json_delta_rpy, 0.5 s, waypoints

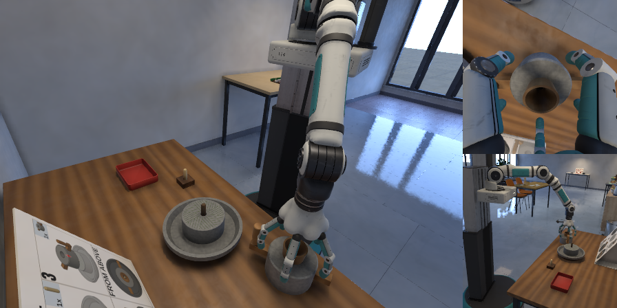R 641 267 823, 0 0 -100, 73 69 0, 138, tips 0 -76 146, 73 -24 146, 45 62 147, -45 63 147, -73 -24 147. Base. Camera 1055 334 1297, -73 -47 -50, -57 82 7

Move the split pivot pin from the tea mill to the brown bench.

{"arm": {"position": {"x": 7.3, "y": -80.3, "z": 70.0}, "rotation": {"roll": 0.1, "pitch": 0.1, "yaw": -7.1}, "grip": 0.65, "thumb": {"thumb_x": 0.0, "thumb_y": 14.1, "thumb_z": 0.0}, "index": {"index_x": -20.3, "index_y": 6.8, "index_z": 0.0}, "middle": {"middle_x": -12.4, "middle_y": -16.9, "middle_z": 0.0}, "ring": {"ring_x": 12.0, "ring_y": -16.2, "ring_z": -0.1}, "little": {"little_x": 20.4, "little_y": 6.8, "little_z": 0.0}}, "base": {"forward": 0.4, "left": 0.3, "turn_left": 0.0}}
